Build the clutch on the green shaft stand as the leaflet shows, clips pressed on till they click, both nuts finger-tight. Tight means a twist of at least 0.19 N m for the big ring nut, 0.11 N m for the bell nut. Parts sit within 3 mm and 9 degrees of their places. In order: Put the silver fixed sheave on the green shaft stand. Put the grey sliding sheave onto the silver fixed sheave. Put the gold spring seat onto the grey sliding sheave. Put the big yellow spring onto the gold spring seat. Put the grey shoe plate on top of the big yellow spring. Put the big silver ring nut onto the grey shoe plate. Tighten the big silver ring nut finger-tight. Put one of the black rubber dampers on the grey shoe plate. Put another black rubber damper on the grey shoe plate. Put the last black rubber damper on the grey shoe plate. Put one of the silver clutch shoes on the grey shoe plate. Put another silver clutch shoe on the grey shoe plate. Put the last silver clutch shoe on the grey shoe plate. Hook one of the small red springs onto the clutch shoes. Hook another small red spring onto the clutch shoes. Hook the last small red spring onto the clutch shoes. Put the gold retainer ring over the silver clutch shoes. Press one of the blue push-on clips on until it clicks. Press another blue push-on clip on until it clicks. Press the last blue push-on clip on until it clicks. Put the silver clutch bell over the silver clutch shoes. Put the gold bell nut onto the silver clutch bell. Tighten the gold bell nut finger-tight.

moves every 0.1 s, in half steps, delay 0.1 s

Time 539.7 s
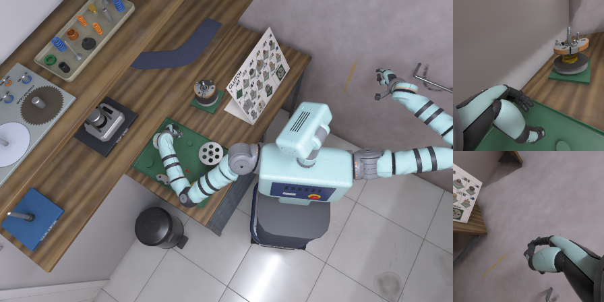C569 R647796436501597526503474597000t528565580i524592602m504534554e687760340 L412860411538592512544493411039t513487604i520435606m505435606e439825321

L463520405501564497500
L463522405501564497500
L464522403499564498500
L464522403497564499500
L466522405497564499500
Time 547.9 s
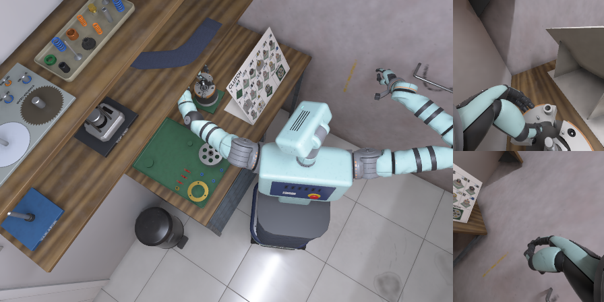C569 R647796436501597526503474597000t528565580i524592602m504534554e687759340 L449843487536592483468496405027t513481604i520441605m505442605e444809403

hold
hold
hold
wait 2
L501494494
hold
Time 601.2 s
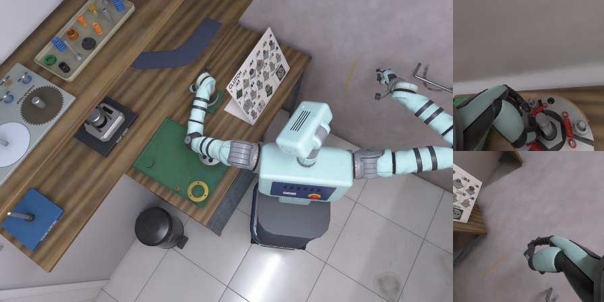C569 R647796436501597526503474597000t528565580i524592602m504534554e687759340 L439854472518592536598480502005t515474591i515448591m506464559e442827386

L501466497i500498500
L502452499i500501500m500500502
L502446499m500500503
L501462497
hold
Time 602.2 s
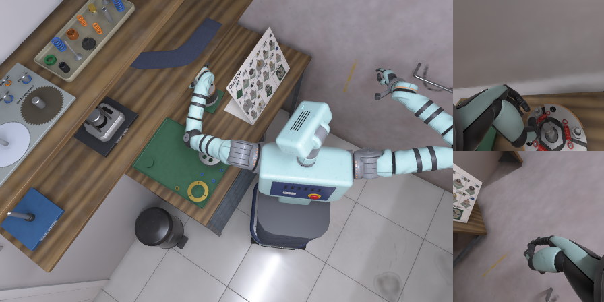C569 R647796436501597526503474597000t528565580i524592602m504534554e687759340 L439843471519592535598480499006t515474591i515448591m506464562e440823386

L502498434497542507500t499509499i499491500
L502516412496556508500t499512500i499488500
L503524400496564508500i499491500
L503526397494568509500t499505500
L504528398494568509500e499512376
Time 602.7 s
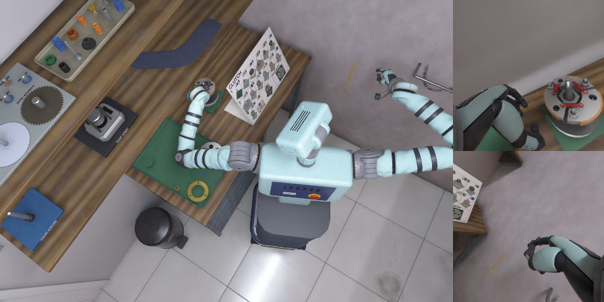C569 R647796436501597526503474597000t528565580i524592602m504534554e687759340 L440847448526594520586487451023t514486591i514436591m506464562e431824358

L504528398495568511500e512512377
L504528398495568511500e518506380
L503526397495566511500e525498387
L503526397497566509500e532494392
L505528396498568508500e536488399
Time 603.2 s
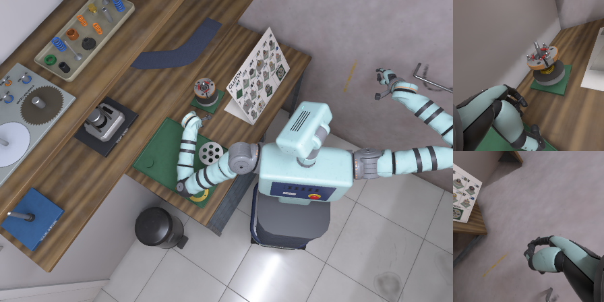C569 R647796436501597526503474597000t528565580i524592602m504534554e687760340 L441854423523597502547491412024t513486590i514436591m506464562e435825332

L505528396500568507500e542488405
L505528396503568508500e547486411
L505528396506568506500e549484422
L504530394506566506500e550484431
L504528394508566504500e548484442
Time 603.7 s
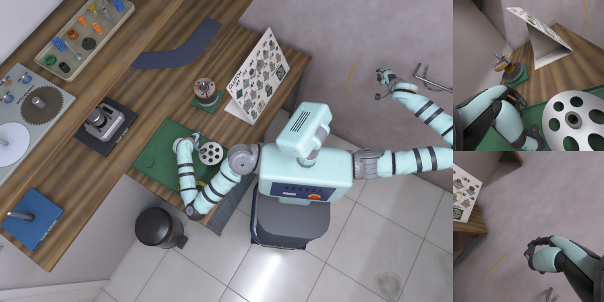C569 R647796436501597526503474597000t528565580i524592602m504534554e687760340 L442862394513599494486496401024t513486590i514436591m506464562e447822306

L505528396508568504500
L505528396508568504500
L505530396506566506500
L505530396506566506500e531484470
L507528402506564506500
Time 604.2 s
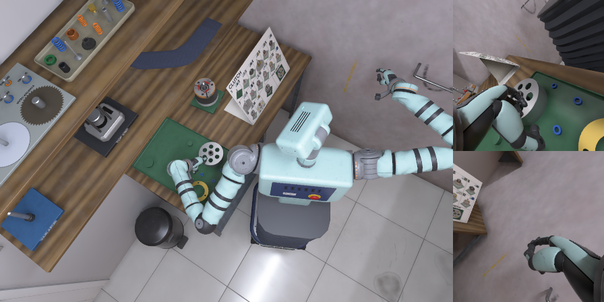C569 R647796436501597526503474597000t528565580i524592602m504534554e687760340 L442871363503600498426501433024t513486590i514436591m506464562e460817291

L504532423505550504500
L503534447501534502500
L501522473500518500500
L500506493500506500500
L500500500
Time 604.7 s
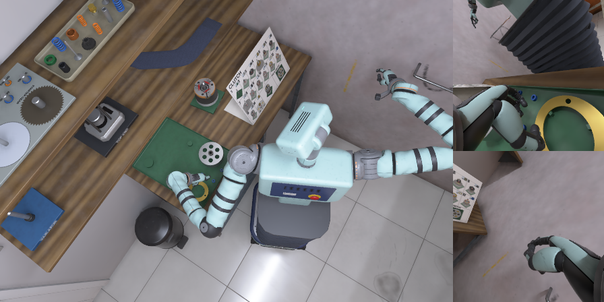C569 R647796436501597526503474597000t528565580i524592602m504534554e687760340 L443878351501600501410501456024t513486590i514436591m506464562e464816289

hold
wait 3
L499498503
hold
hold
hold
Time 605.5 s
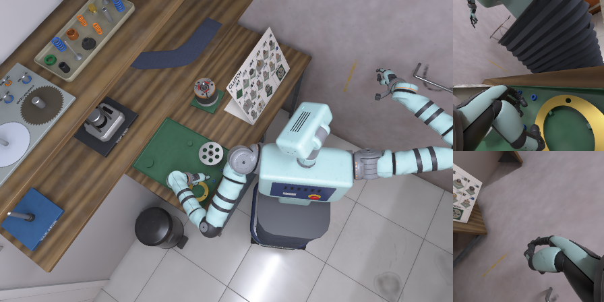C569 R647796436501597526503474597000t528565580i524592602m504534554e687760340 L443878351500600500410501456024t513486590i514436591m506464562e463817289

L500516500498500501500
L500534500
L500536500
L500530500
L500516500
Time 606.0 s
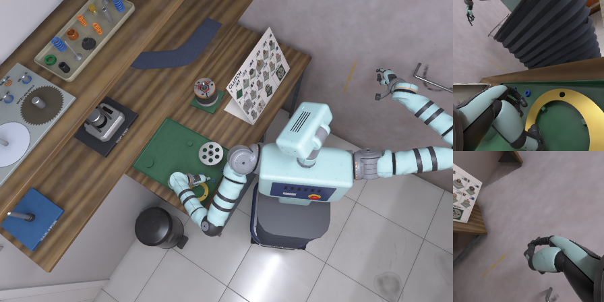C569 R647796436501597526503474597000t528565580i524592602m504534554e687760340 L443886351500600500410500456024t513486590i514436591m506464562e465821291

hold
L500498500
Lt500498500i500503500
Lt500496500i500505500
hold
Lt501497500i501505500
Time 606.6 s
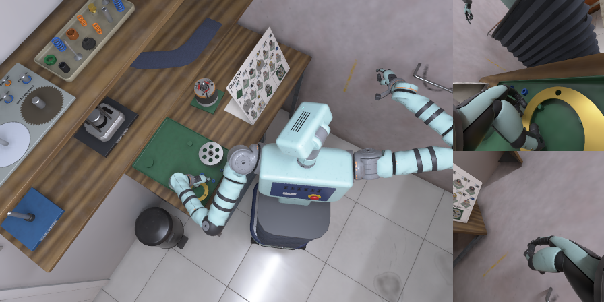C569 R647796436501597526503474597000t528565580i524592602m504534554e687760340 L443887351500600500410500456019t513483590i514440591m506464562e465822291

Lt501498500i501505500
Lt500498500i500505500
Lt500497500i500505500
Lt500496500i500505500
Lt500496500i500499500
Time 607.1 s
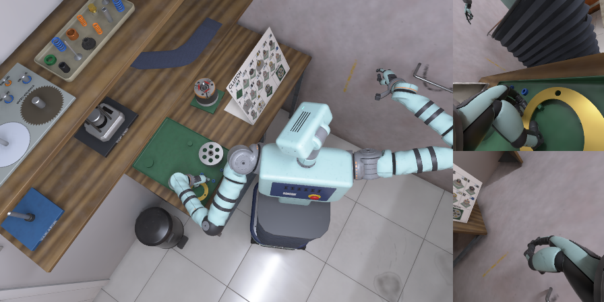C569 R647796436501597526503474597000t528565580i524592602m504534554e687760340 L443887351500600500410500456012t514480590i515446592m506464562e465822291

Lt501496500i500498500
Lt501496500
Lt500496500
Lt500496500
hold
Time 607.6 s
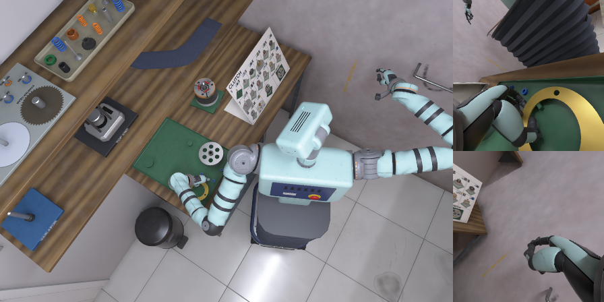C569 R647796436501597526503474597000t528565580i524592602m504534554e687760340 L443887351500600500410500456008t515474591i515444592m506464562e465822291

hold
Lt500498500
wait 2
Lt499510501i499495500
Lt499514500i499491500
Lt499512499
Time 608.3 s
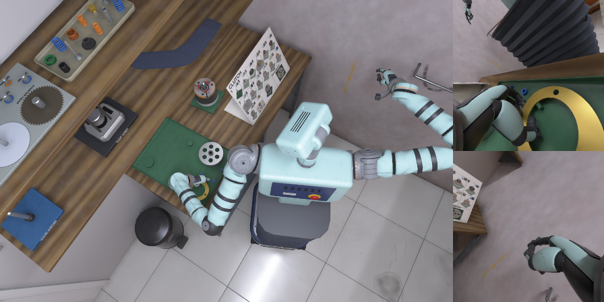C569 R647796436501597526503474597000t528565580i524592602m504534554e687760340 L443887351500600500410500456015t514479592i514440592m506464562e465822291

Lt499507499
hold
hold
L500488500
L500472500e497486492
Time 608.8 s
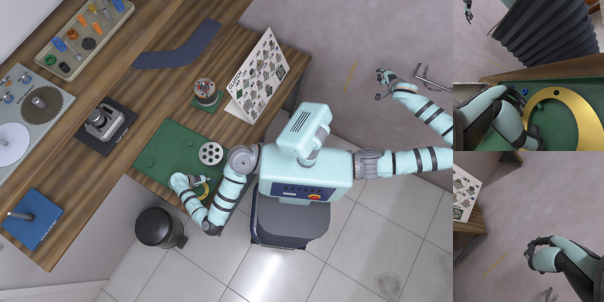C569 R647796436501597526503474597000t528565580i524592602m504534554e687760340 L443886351500600500410500456024t513486591i514435592m506464562e465821291

L500462500e496482491
L500460500500502500500
L500468500
L500484500
hold
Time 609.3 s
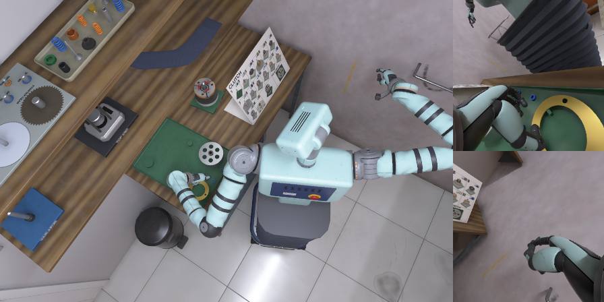C569 R647796436501597526503474596000t528565580i524592602m504534554e687760340 L443878351500600500410500456024t513486591i514435592m506464562e463816289

hold
L503500505500504500500
L507500510502508499500
L506498508502506499500
hold
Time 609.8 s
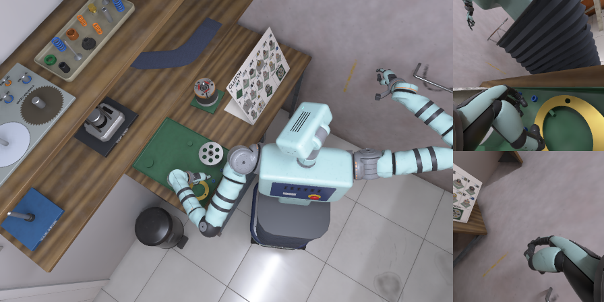C569 R647796436501597526503474597000t528565580i524592602m504534554e687760340 L444878352500600501408500460024t513486591i514435592m506464562e462817289

hold
hold
L499518498498502501500
L499536498
L498538501
L499530503
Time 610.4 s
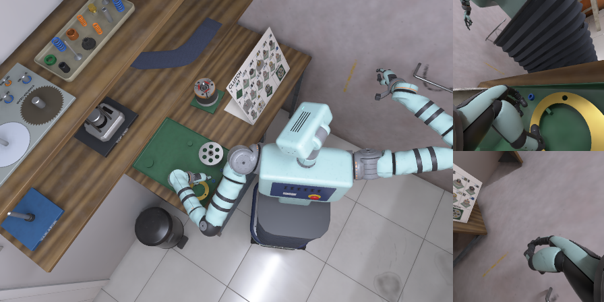C569 R647796436501597526503474597000t528565580i524592602m504534554e687760340 L444883352500600500408500461024t513486591i514435592m506464562e463821291

L500516500
hold
hold
Lt500497500i500503500
Lt500495500i500505500
hold
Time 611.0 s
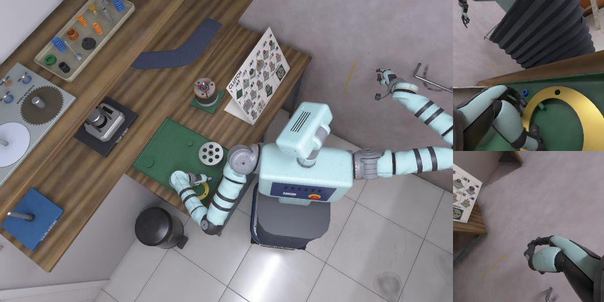C569 R647796436501597526503474597000t528565580i524592602m504534554e687760340 L444887352500600500408500461022t513485591i514437592m506464562e464822292

Li501505500
Li501505500
Lt501498500i501505500
Lt501497500i501505500
Lt501496500i501505500
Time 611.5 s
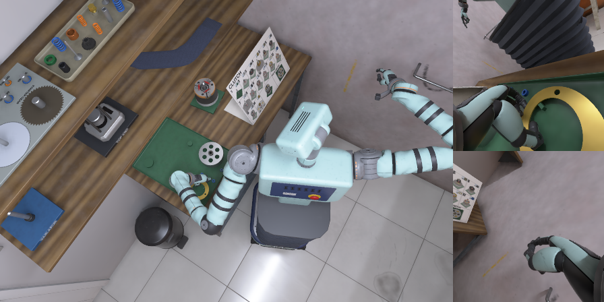C569 R647796436501597526503474597000t528565580i524592602m504534554e687760340 L444887352500600500408500461014t514480591i515444592m506464562e464822292

Lt500496500i499500500
Lt500496500i499498500
Lt500496500
hold
Lt500497500
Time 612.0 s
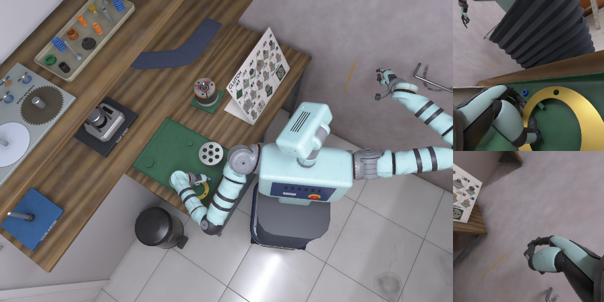C569 R647796436501597526503474597000t528565580i524592602m504534554e687760340 L444887352500600500408500461008t515474591i514445592m506464562e464822292

Lt500497500
hold
hold
Lt500498499
hold
hold
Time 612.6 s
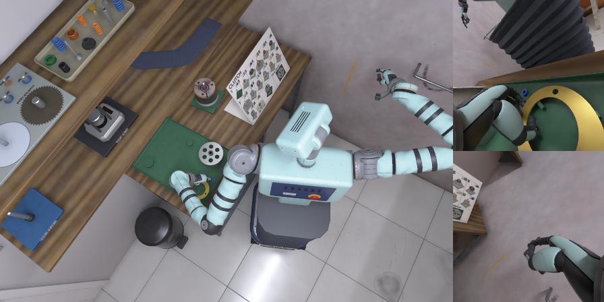C569 R647796436501597526503474597000t528565580i524592602m504534554e687760340 L444887352500600500408500461005t515472591i514445592m506464562e464822292

Lt499511501i499495500
Lt499516499i499489499
Lt499515500i499488499
Lt499507500i499490499
Li500498500
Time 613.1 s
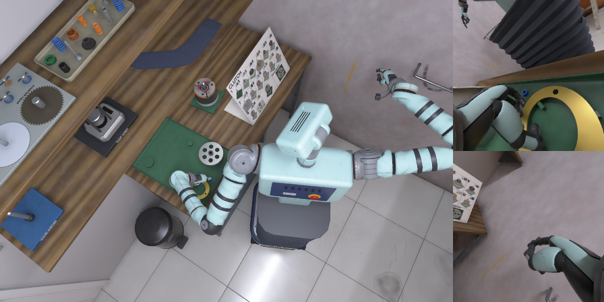C569 R647796436501597526503474597000t528565580i524592602m504534554e687760340 L444887352500600500408500461024t514486590i513434591m506464562e464822292

Li500502500
hold
Li500502500
L500488500
L500472500
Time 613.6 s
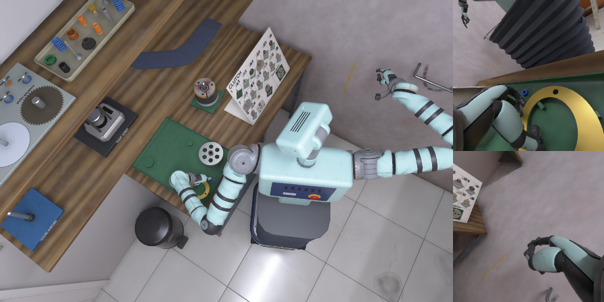C569 R647796436501597526503474597000t528565580i524592602m504534554e687760340 L444886352500600500408500461025t513487591i513435591m506464562e464822292

L501462502e494480492
L500460500e493480493
L500468500e493480493
L500484500e496492498
hold
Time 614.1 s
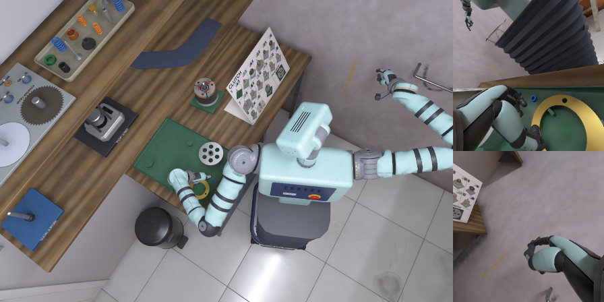C569 R647796436501597526503474596000t528565580i524592602m504534554e687760340 L444878352500600500408499461025t513486591i513435591m506464562e462816289

hold
hold
L503512505500504500500
L507526510500508500500
L506526508499506498500
L503522505
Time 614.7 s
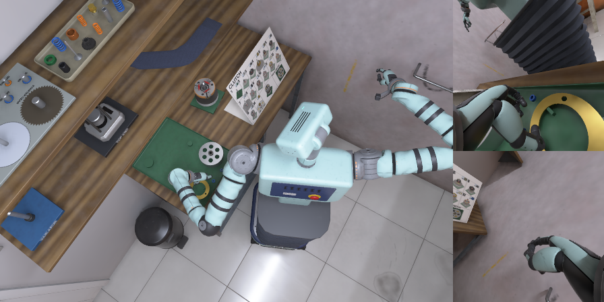C569 R647796436501597526503474596000t528565580i524592602m504534554e687760340 L445881353500600500407500463025t513486591i513435591m506464562e462819291

L501520502
L500518500
L500510500t500499499
hold
hold
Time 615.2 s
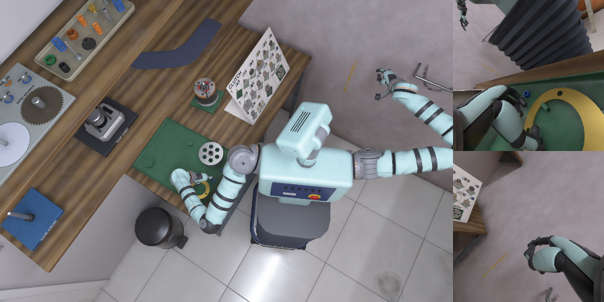C569 R647796436501597526503474597000t528565580i524592602m504534554e687760340 L445887353501600499407500464024t513486591i513435591m506464562e462822293

Lt500499500i500502500
Lt501497500i501505500
Lt501496500
Li500505500
Li500505500
Lt500498500
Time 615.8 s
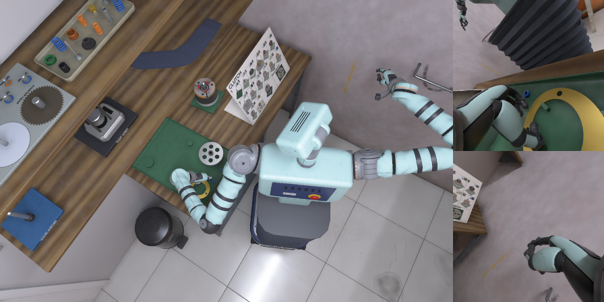C569 R647796436501597526503474597000t528565580i524592602m504534554e687760340 L445887354500600499407500464017t514482590i514441591m506464562e462822293

Lt500497500i501505500
Lt500497500i501504500
Lt500497500i500502500
Lt500496500i500499500
Lt500496500
